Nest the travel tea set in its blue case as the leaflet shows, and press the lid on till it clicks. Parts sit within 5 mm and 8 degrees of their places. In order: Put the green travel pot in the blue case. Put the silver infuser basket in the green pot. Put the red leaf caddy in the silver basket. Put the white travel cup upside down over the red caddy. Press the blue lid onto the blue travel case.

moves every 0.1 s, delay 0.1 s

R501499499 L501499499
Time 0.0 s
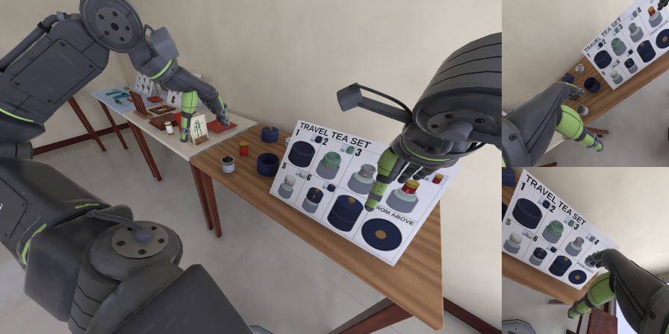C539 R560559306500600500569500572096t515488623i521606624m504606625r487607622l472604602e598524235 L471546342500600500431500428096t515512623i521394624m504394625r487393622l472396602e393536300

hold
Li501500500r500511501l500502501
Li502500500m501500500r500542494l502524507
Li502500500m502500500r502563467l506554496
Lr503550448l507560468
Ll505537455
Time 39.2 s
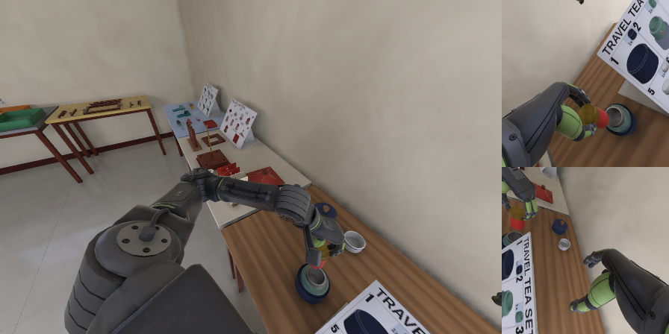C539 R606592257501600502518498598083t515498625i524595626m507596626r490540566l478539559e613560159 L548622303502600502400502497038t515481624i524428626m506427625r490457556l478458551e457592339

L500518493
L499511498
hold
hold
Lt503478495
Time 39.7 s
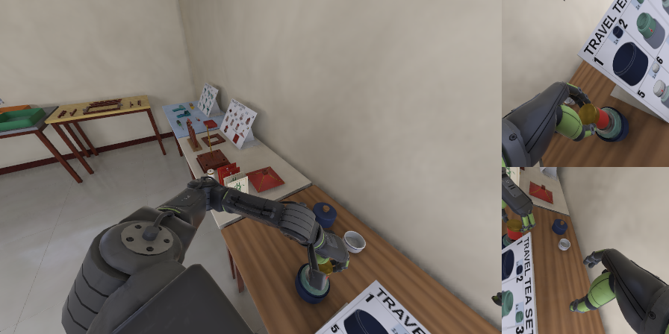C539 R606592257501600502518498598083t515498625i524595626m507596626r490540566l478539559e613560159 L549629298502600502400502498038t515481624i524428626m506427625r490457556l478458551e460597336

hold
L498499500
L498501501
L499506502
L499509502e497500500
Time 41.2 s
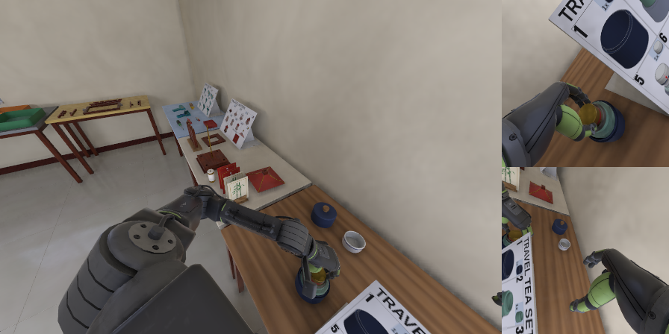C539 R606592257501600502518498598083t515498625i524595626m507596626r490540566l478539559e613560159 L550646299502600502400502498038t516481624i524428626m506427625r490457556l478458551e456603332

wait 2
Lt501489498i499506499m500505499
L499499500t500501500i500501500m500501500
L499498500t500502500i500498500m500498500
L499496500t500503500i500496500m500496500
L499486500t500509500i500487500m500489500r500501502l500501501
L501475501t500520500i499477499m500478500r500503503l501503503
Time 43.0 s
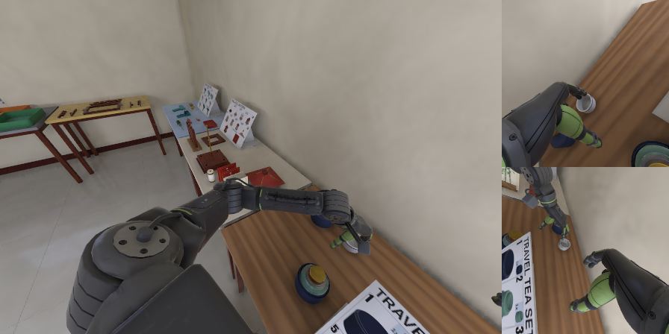C539 R606592257501600502518498598083t515498625i524595626m507596626r490540566l478539559e612560159 L581637320501600501401501483093t515507624i524399626m506399625r490460565l478461559e482597333

L537519526501494499500
L536520525501495499500
L530522522501496499500
L522524517
L511523510501499499500
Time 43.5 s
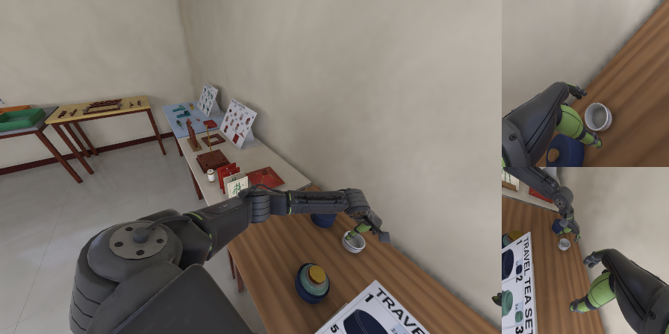C539 R606592257501600502518498598083t515498625i524595626m507596626r490540566l478539559e612560159 L601648334500600502404501474093t515507624i524399626m506399625r490460566l479461559e500596324

L502519504
L498511501
L498503500
hold
hold
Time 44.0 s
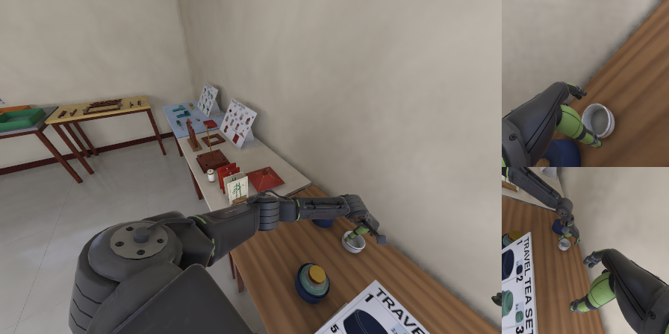C539 R606592257501600502518498598083t515498625i524595626m507596626r490540566l478539559e612560159 L604656337501600502404502473093t515507624i524399626m506399625r490460566l479461559e504598320

hold
hold
L498499500
hold
L498499500
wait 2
L496508500
L494518500499500499500
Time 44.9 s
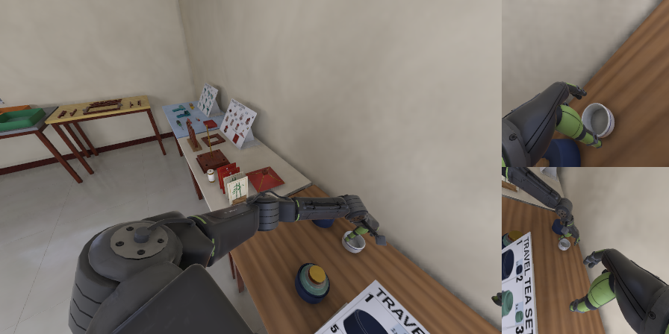C539 R606592257501600502518498598083t515498625i524595626m507596626r490540566l478539559e612560159 L604656337501600503404502473093t515507624i524399626m506399625r490460566l479461559e504598320

L495519500
L497514500
L498507500
L498501500
hold
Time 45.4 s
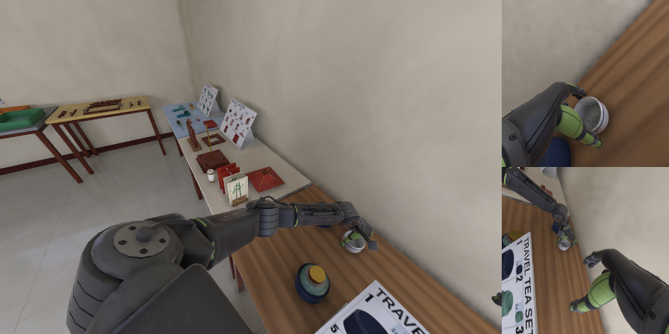C539 R606592257501600502518498598083t515498625i524595626m507596626r490540566l478539559e612560159 L602665337502600502404502473093t515507624i524399626m506399625r490460566l479461559e504601318

hold
Rt500495500i500505500m500505500 Lt500496500i500504500m500505500
hold
Lt500496500m500505500
Lt500496499i500503499m500505500
Lt500496500m500505500
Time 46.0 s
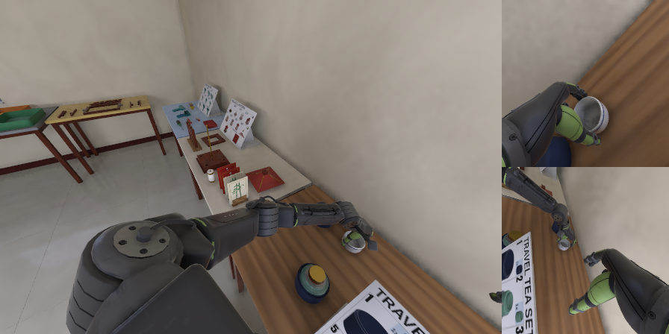C539 R606592257501600502518498598092t515493625i524600626m507600626r490540566l478539559e612560159 L602665337502600502404502473083t515503625i524404626m506405625r490460566l479461559e504601318

Lt500496500i500504500m500505500
Lt500495500i500506500m500505500
Lt500495500m500505500
Lt500501500i500505500m499500500
Lt500495500i500501500m500502500
Lt500486500i500504500m500505499r500500498l500500498
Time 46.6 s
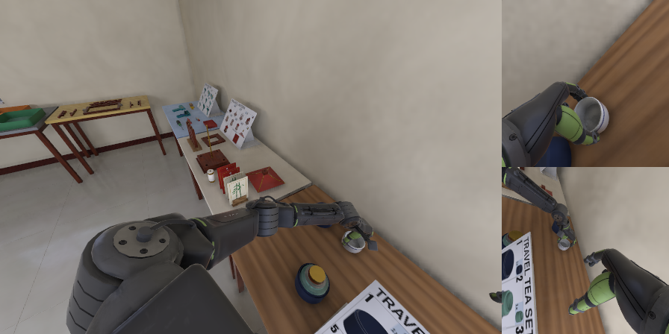C539 R606592257501600502518498598092t515493625i524600626m507600626r490540566l478539559e612560159 L602665337502600502404502473073t515499624i524411625m506410625r490460566l479461559e504601318

Lt501478499i499508500m500509499r500500497
Lt501478499i499510500m500511499r500500497l501500497
Lt501478499i499512500m500513499r500500497
Lr500500497l501499498
L499496500t501478499r500500497l500500498
L499493500r500500497l500500498
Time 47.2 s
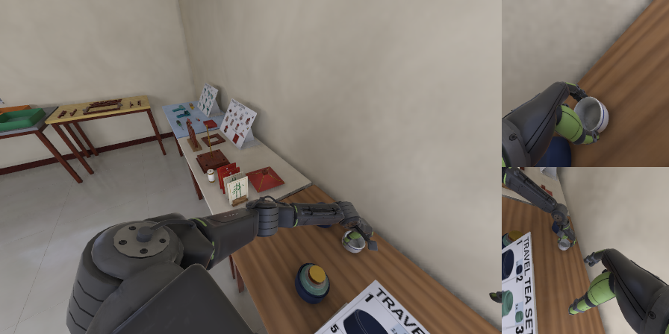C539 R606592257501600502518498598092t515493625i524600626m507600626r490540566l478539559e612560159 L602665337502600502404502473070t515496624i524411625m506411625r490460561l479460555e504601318

R499498502500502503500 L499483500
R500497504499505507500 L499472499r500499497l500499498e496490510
R501497506499508511500 L498463499496500496500e491490515
R502497507499510514500 L497459498492500492500e485493516
R501498507499510514500 L496460497489500489500r499499499l500499499
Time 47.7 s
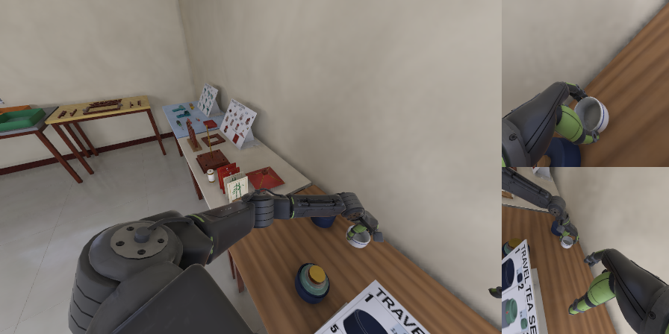C539 R606591259489599502527502596092t515493625i524600626m507600626r490540566l478539559e613560161 L602651336506600498404505473070t515496624i524411625m506411625r490459557l479460552e501598323

R501499506500510514500 L495463495488500488500
R501499505500511515500 L494468494488500488500
R501498504499511515500 L494470492488501488500r500499499l500499499
R502498504499510514500 L494473491487501488500
R502498505500510514500 L494475490487500488500
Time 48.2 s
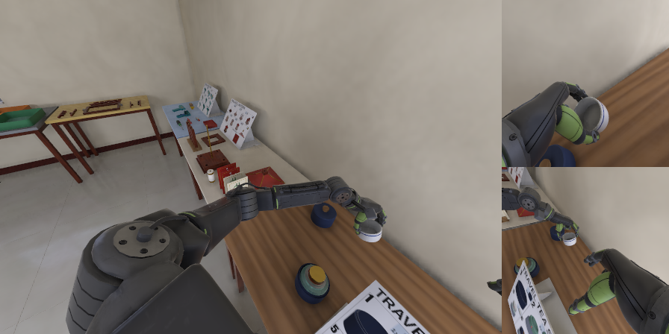C539 R607591262462592505544513589092t515493625i524600626m507600626r490540566l478539559e614561163 L601633332528593477407521470070t515496624i524411625m506411625r490458556l478458551e490599328

R501499505500511514500 L493477489488500488500
R500500504499511514500 L492478488488500488500
R500499504499510514500 L492480487487501488500
R500499504500510514500 L492481486487501488500
R500500504500510514500 L492481485488500488500
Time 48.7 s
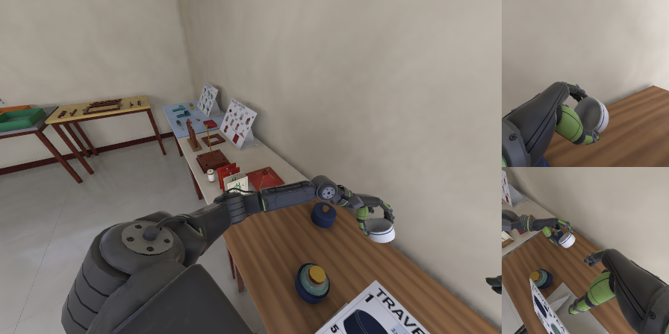C539 R607590265440579514555528579092t515493625i524600626m507600626r490540566l478539559e615562164 L599621325547576456413534464070t515496624i524411625m506411625r490458556l478458551e481604328

R500501503499510515500 L492482484488500488500
R499500503499511515500 L491483483488501488500
R499500504499511514500 L491483482488501488500
R499500504500510514500e500499500 L491483480487500487500
R498501504500510514500 L491484479487500487500
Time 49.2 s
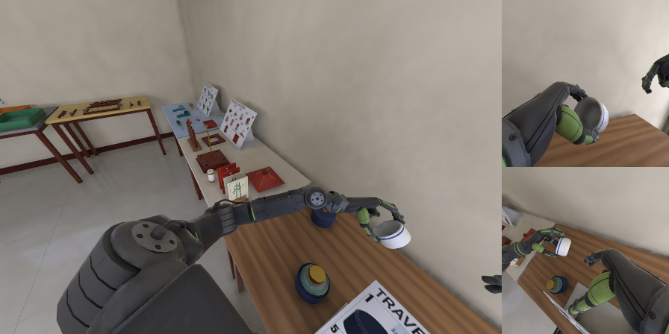C539 R607590268424559527559546566092t515493625i524600626m507600626r490540566l478539559e614564164 L595610315562552441422544456069t515496624i524412625m506411625r490458556l478458551e474612323

R498501504499510514500 L490485478488500488500
R498501504499510515500 L490485476488501488500
R497501503499511514500 L491485475488501488500
R497501503500511514500 L492485476488500488500
R496501503500510514500 L491486476489500489500
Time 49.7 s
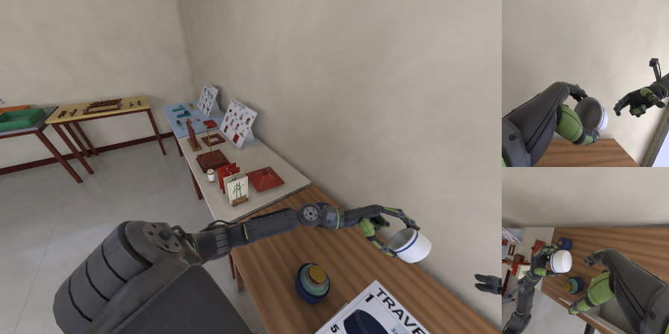C539 R606591271418538542556563554092t515493625i524600626m507600626r490540566l478539559e614565162 L591601302571522433432549445069t515496624i524412625m506411625r490458556l478458551e469623312

R497501504499510514500 L490487477490500490500
R496502504499510515500 L491488480492501492500
R495502504500510515500 L493490484494501494500
R494502504499511514500 L495494491
R494502504499510514500 L497497497499500499500
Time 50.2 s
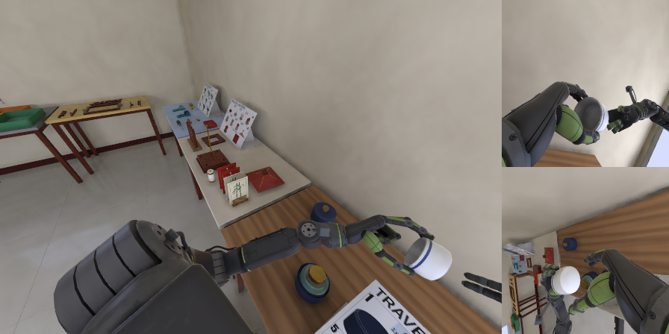C539 R605591274419517556547576544092t515493625i524600626m507600626r490540566l478539559e613566161 L588595292572502431439550438070t515496624i524412625m506411625r490458556l478458551e469631296

R493503504500509513500
R493503504500508511500
R491502506499506508500 L499499500
R489502507
R491501505500501501500
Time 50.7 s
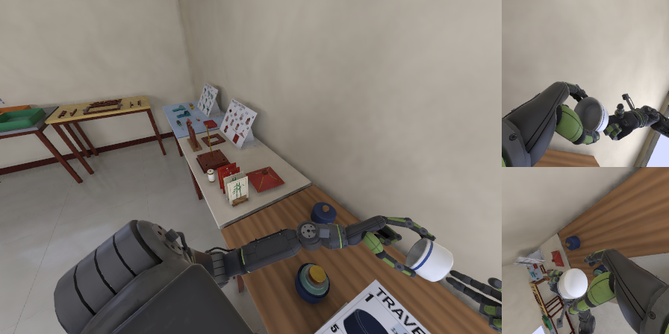C539 R603592277428500569535586536092t515493625i524600626m507600626r490540566l478539559e612568159 L588595291572500431440550438070t515496624i524412625m506411625r490458556l478458551e469632295

hold
hold
hold
R494503504
R490506509499501499500
R486505513
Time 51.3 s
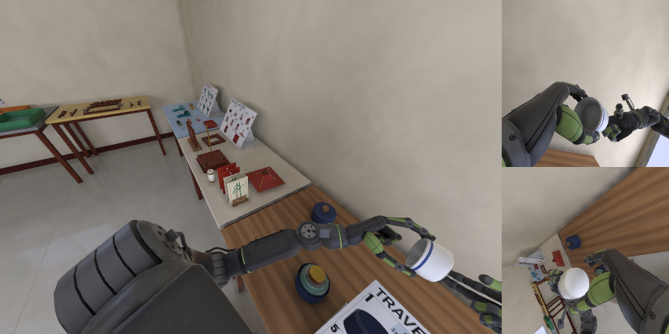C539 R601593278428500570535587536092t515493625i524600626m507600626r490540566l478539559e612568160 L588595291572500431440550438070t515496624i524412625m506411625r490458556l478458551e469632295

R484501514 Lt502477499r500499500
R485499513500500499500
R489498510
R494498505
hold
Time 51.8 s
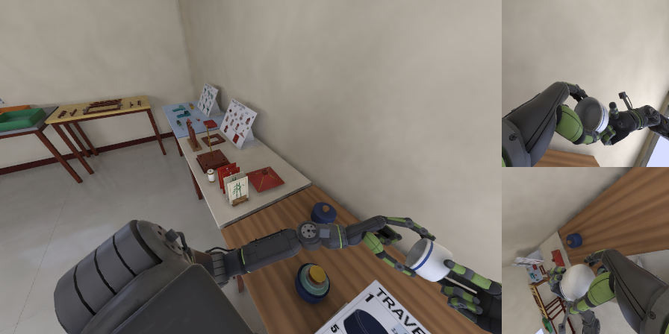C539 R594595285429501570536587535092t515493625i524600626m507600626r490540566l478539559e614570166 L588595291572500431440550438070t515496624i524412625m506411625r490457556l478458551e469632295

R498499500
hold
Rt500504500i500496500m500496500
hold
Rt500504500i500497500m500496500
Rt500503500i500497500m500496500
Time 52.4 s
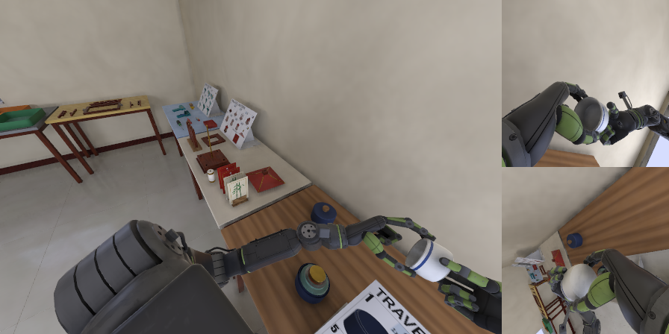C539 R593595286429501570536587535084t515497625i524596626m507597626r490540566l478539559e615570167 L588595291572500431440550438070t515496624i524412625m506411625r490457556l478458551e469632295

Rt500504500i500497500m500496500
Ri500497500m500496500
Rt500503500i500497500m500496500
Rt500503500i500497500m500495500
Rt500499500i500497500m500495500
Ri500497500m500495500
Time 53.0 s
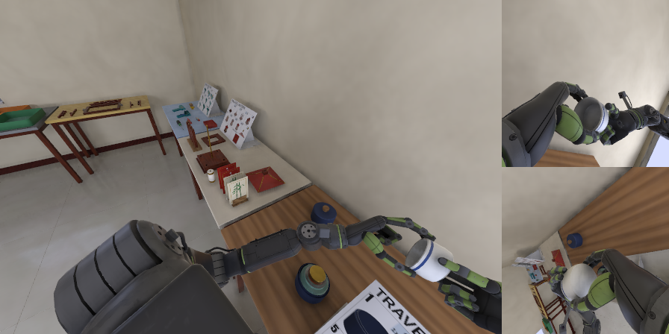C539 R593595286429501570536587535074t515501625i524591626m507590626r490540566l478539559e615570167 L588595291572500431440550438069t515496624i524412625m506411625r490457556l478458551e469632295

Ri500497500m500501500
Rt500499500i500497500
Ri500497500
Rt500506500i499498500m500496499r500500499
Rt500515501i499495500m500491499r500500497l500500498
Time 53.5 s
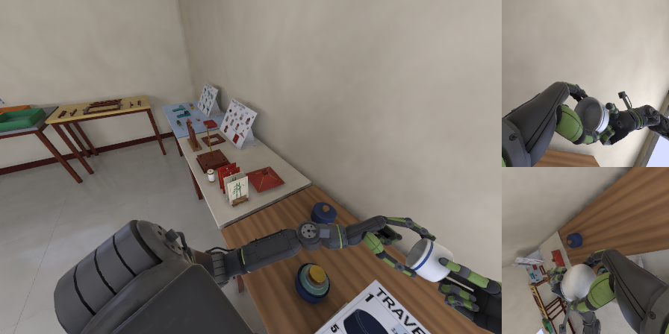C539 R593595286429501570536587535075t515499625i524588626m507590626r490540566l478539559e615570167 L588595291572500431440550438070t516496624i524412625m506411625r490457556l478458551e469632295

Rt501521500i499491500m500489498l501500497
Rm500490499r500500497
Rt501520500i499489500m500489499r500500497l501501498
R498499501r500500497l500500498
Rr500500497l500500498
Rr500500497l500500498
hold
Rr500501498l500501498
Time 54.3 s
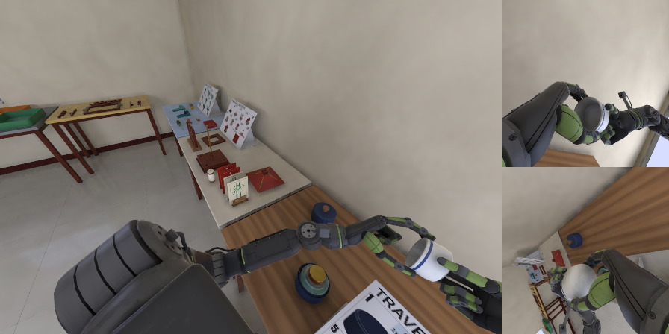C539 R593595286429501570536586535070t515502625i524587626m506587625r490540559l479540554e615570167 L588595291572500431440550438070t516496624i524411625m506411625r490457556l478458551e469632295

Lt500488500i500506500m500506499
L498499499t500501500i500501500m500501500
Rr499501499l500501499 L497499500t500502500i500498500m500498500
Lt500504500i500496500m500496500
L493499506t500509500i500489500m500490500r500501502l500501501
Rr500501499l500500499 L485499515t500509500i500489500m500488500r500500504l501502505
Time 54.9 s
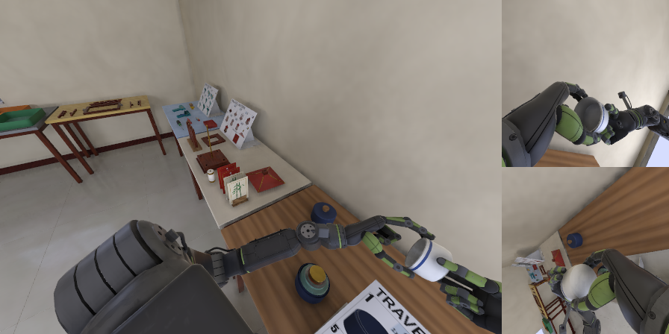C539 R593595286429501570536587535070t515502625i523587626m506587625r490541557l478542552e615570167 L587595292572500431440550438077t516500624i524408625m506408625r490457556l478458551e469632295

L477498525i500493500m500493500r500501504l500501503e483497510
L473495534r500503504l501501505
R494498501499499498500 L472491540i500501500r500502504l500501504
R487496504498497494500 L474489543r500501505
R480495506497495490500 L477488544l500501502
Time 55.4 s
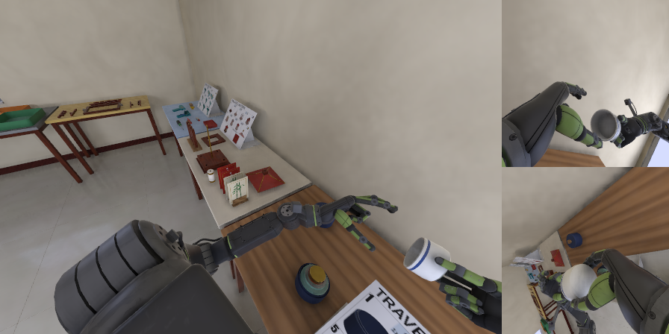C539 R592595286428504569538586535070t515502625i523587626m506587625r490542556l478542551e615570167 L575592309572501431440550438094t516508624i524399625m506399625r490460563l478460558e460630300

R475495508496493487500e507489519 L479487543
R474495509496492485500e507489523 L481488541r500500501l501500501
R475495509496492484500 L483489537
R476496508496492484500 L485490530
R478498507496492484500 L488491524
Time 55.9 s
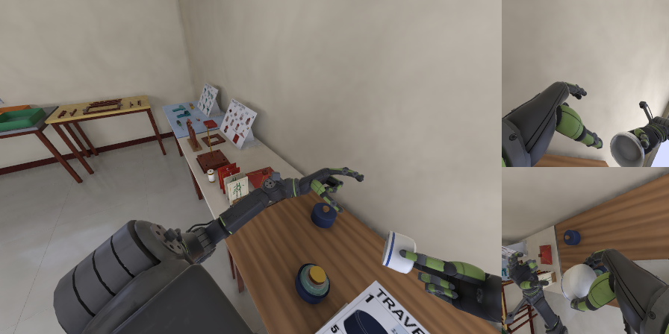C539 R579594290423528558554576535070t515502625i523587626m506587625r490542556l478542551e618566177 L565587331572500431440550438094t516508624i524399625m506399625r490460566l479461559e457625309

R478499506496492485500 L493494515
R479500507496492485500 L497497506
R479501507496492484500
R479502506496492484500
R480504505496492485500
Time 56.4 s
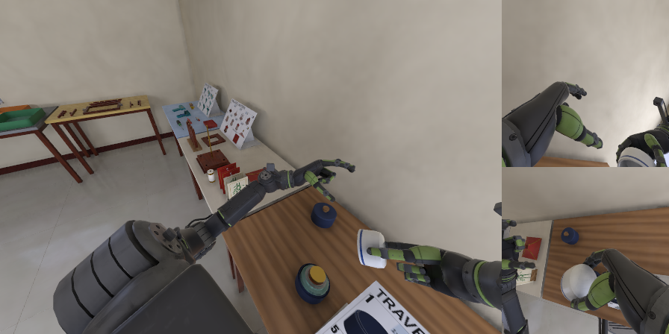C539 R568596294428555543569560540070t515502625i523587626m506587625r490542556l478542551e620561193 L562585336572500431440550438094t516508624i524399625m506399625r490460566l479461559e457623312

R481506505496492485500
R482507505496492484500
R483508505496492484500
R484510505496492485500e490488534
R485511505496492485500
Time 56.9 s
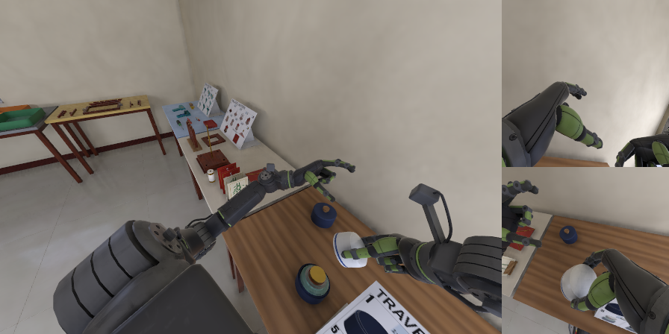C539 R559601296442577528578542547070t515502625i523587626m506587625r490542556l478542551e617556211 L562585336572500431440550438094t516508624i524399625m506399625r490460566l479461559e457623312

R486513504496492484500
R487515504496492484500
R488516504496492485500
R489516504497492485500
R490517503497492485500
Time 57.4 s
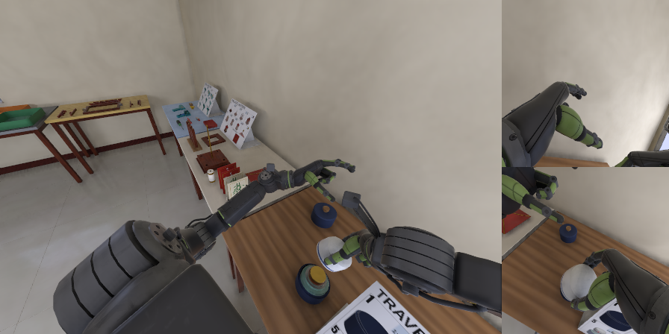C539 R552611299464592514579522557070t515502625i523587626m506587625r490542556l478542551e610552228 L562585336572500431440550438094t516508624i524399625m506399625r490460566l479461559e457623312

R492519502496492484500
R493521501496492484500
R494523500496492485500
R495525500497493486500
R496525500497494487500
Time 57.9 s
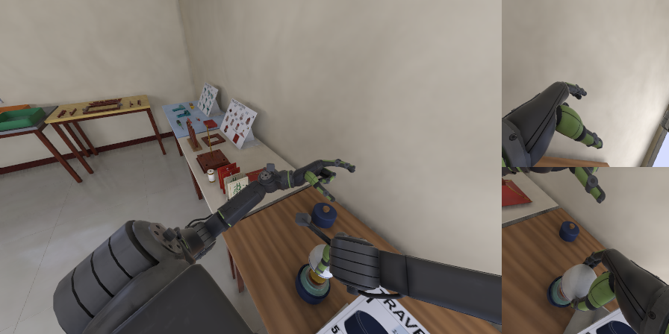C539 R550623300492600503573504568070t515502625i523587626m506587625r490542556l478542551e600552243 L562585336572500431440550438094t516508624i524399625m506399625r490460566l479461559e457623312

R497524499498495491500
R499523498
R500517498
hold
R500500498
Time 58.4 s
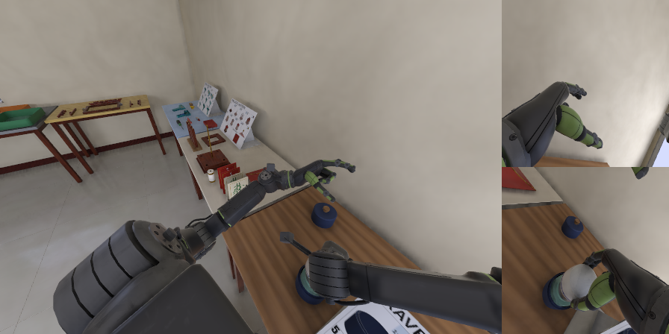C539 R549635300502600501569498572070t515502625i523587626m506587625r490542556l478542551e594557249 L562585336572500431440550438094t516508624i524399625m506399625r490460566l479461559e457623312

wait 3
L500499498
R501499498 L501499497
hold
R501498498 L501499498
hold
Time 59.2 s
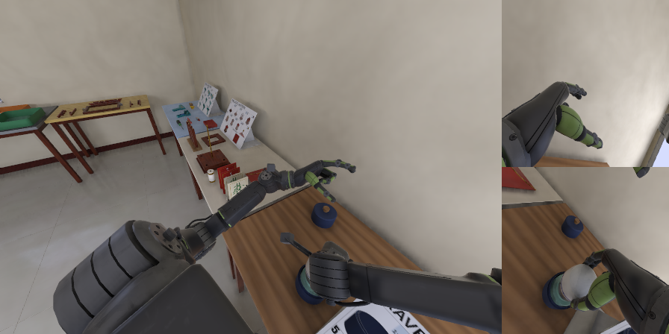C539 R549635300502600501569498572070t515502625i523587626m506587625r490542556l478542551e594558249 L563585336572500431440550438094t516508624i524399625m506399625r490460566l479461559e457623312

hold
R500503498499500500500
R501507498
R501508498
R500508498
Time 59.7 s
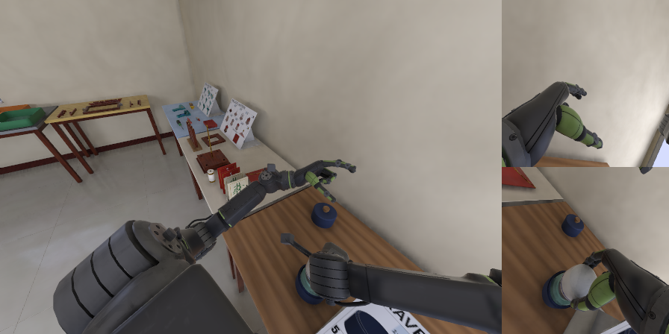C539 R550637299502600500569499572070t515502625i523587626m506587625r490542556l478542551e594558249 L563585336572500431440550438094t516508624i524399625m506399625r490460566l479461559e457623312

R499512499
R499515500
R500516500
R500516499i500490500m499490499r500501500
R500512498
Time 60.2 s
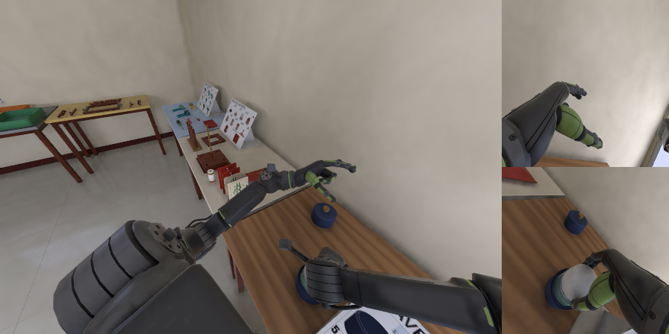C539 R550643300502600500569499572070t515502625i523587626m506587625r490542556l478542551e593563250 L563585336572500431440550438094t516508624i524399625m506399625r490460566l479461559e457623312

R500509497
R500503499
hold
hold
Rt500515500i500493500m500493499 L503506503504500503500t499494500i500506500m500506500e499495508
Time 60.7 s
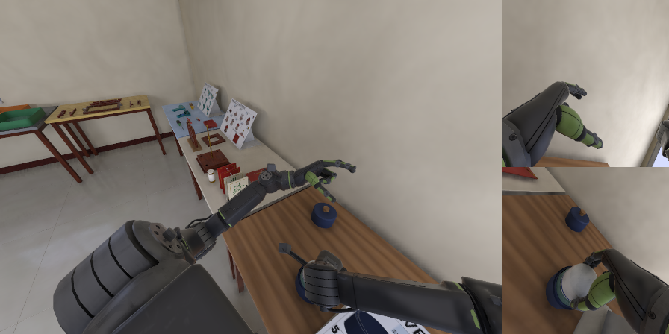C539 R550648300502600500569499572070t515502625i524587626m506587625r490543556l478542551e592566251 L563585336572500431440550438094t516508624i524399625m506399625r490460566l479461559e457623312

R500499499t500505500i500497500m500497500 L506513508507500507500t499487500i500512500m500512500
R500498499t500499500i500501500m500501500 L508517512510500510500i500512500m500512500
R499496498t500497500i500503500m500503500 L509519513512500512500t500489500i500512500m500512500
R499484499t500496500i500505500m500505500 L509518512513499513500t500488500i500512500m500512500
R500471499t501490499i500510500m500514500r500498503l501499504 L509517511513499513500t500492500i500506500m500508500
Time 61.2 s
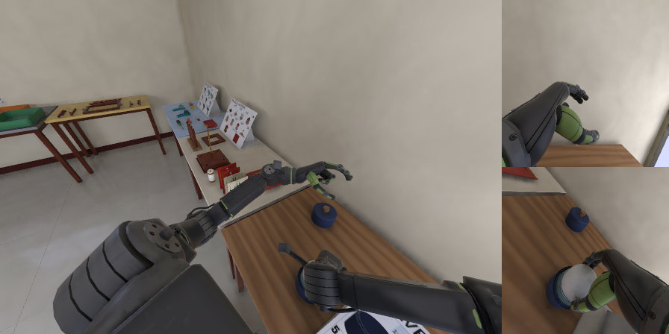C539 R549647299502600500569499572075t515499625i524590626m506589625r490543556l478542551e592565250 L566595342570523433432549446063t515493624i524416625m506414625r490460566l479461559e457617318

R500460498500501500500t500493500i500509500m500512500r500497504l500499503 L509516510513500513500t500494500m500502500r500500499
R501452497500503500500t500497500i500507500r500500505l501498506 L509516510513500513500t500498500i500504500m500504500r499500500
R503449496500505500500r500499503l500500503 L509515510513499513500t500497500i500504500r500500501
R504449495500506500500m501500500r500500502l500500503 L509515509513499513500t500499500i500501500m500501500r500500501
R509450492499506500500r500500502l500500502 L509514509514500513500t501490499i499504499m500504499r500500498l500500499
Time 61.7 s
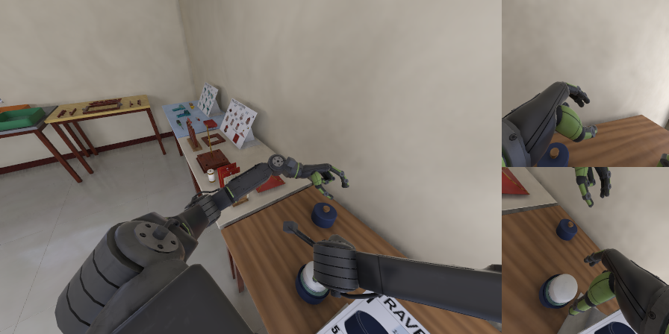C539 R550623299502600500573498568094t515492624i524601626m506601625r490541562l478540556e595551248 L571606349561555442420542457047t515485624i524423625m506423625r490460566l479461559e460608327

R514451488499506500500r500501503 L509515509514500513500t500498500i500501500m500501500r500500499l500501500
R520455483500507500500r500500502 L509515508513499512500t500494499i500504499m500504499l500500499
R525461479500507500500r500500502l501500501 L509515507513499512500t500503500i500499500m500499500r500500501l500500501
R531468476500508500500 L508516508513500513500
R536475473500508499500r500499501 L508517508513500513500
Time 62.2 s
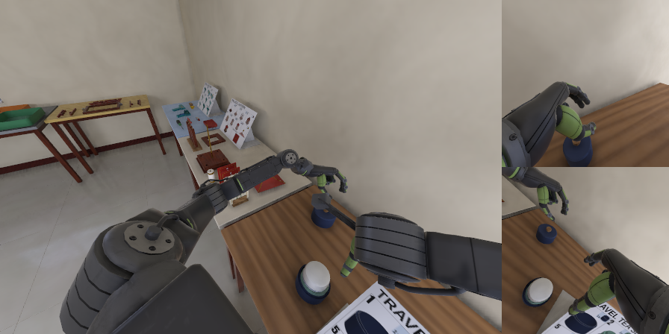C539 R561599291502600500581499558094t515492624i524601626m507601625r490541565l479540559e601536237 L575616355544580459412531466040t515480624i524425625m506425625r490460566l479461559e466601333

R538483471500507499500r500499501l500499501 L509518508513499513500
R539489469500507500500 L509518508513499513500
R541493468500508500500 L509518508514500513500
R542497467500508500500 L510519507514500512500
R542499468500507500500 L510520509513500512500e524489500
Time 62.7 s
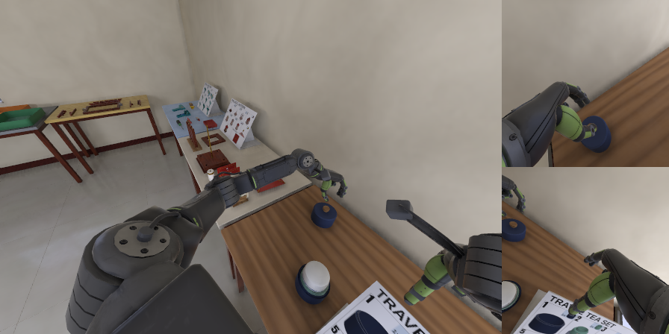C539 R582592275502600500589498545094t515492624i524601626m507601625r490540566l479539560e613533213 L579628361522596481406516471043t515482624i523424625m506424625r490460566l478461560e475595335

R540500469500506499500 L510522510513500513500
R536500472500505499500 L510523510512499511500
R531500475499505500500 L508524508510499509500
R524499481499504500500 L504523505506500505500
R517498486500502499500 L501520502
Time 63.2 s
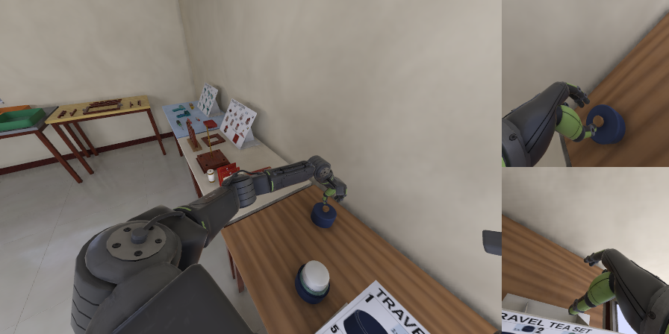C539 R602592260502600499593499536094t515492624i524601626m507601625r490540566l479539560e617539187 L584641368502600502404502473043t515482624i523424625m506424625r490460566l478461560e488591334

R508499493 L499513501
R501499498
hold
hold
hold
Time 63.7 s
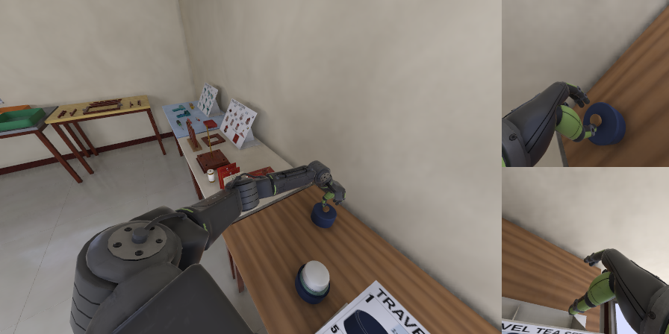C539 R606592257502600499594498535094t515492624i524601626m507601625r490540566l479539560e617541180 L584646368502600502404502473043t515482624i523424625m506424625r490460566l478461560e490593332

hold
R497499500 L498498500
L497498500
hold
R499499500
R499499500
L499501499
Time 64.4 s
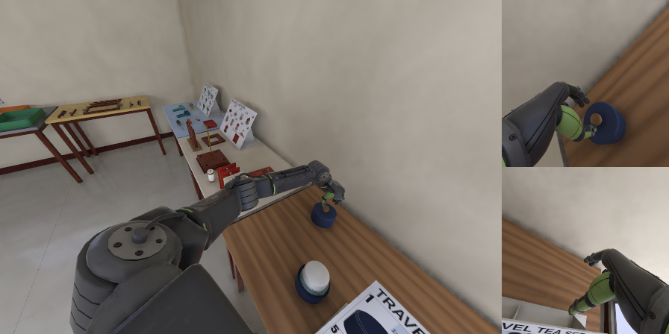C539 R606592258503600499594498535094t515492624i524601626m507601625r490540566l479539560e617541181 L584646368502600502404502473043t515482624i523424625m506424625r490460566l478461560e490593332

L497509500
L495518500
L496519500
L498514500
L499507499
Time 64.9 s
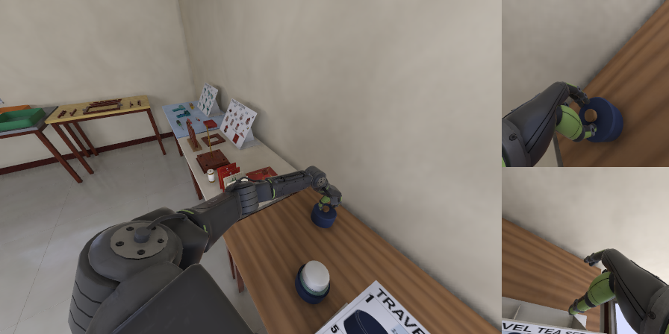C539 R606592258503600499594498535094t515492624i524601626m507601625r490540566l479539560e617541181 L582652369502600502404502473043t515482624i523424625m506424625r490460566l478461560e490595331

hold
hold
Lt500495500i500504500m500504500
hold
Lm500504500
Lt500496500i500504500m500504500
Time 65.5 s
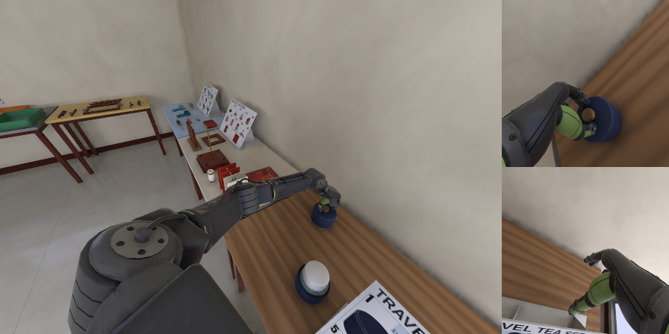C539 R606592258503600499594498535094t515492624i524601626m507601625r490540566l479539560e617540181 L583654369502600502404502473037t515479624i523427625m506427625r490460566l478461560e490596330

Lm500504500
Lt500497500i500504500m500504500
Lt500497500i500503500m500504500
Lt500496500i500503500m500504500
L499499499i500503500m500504500
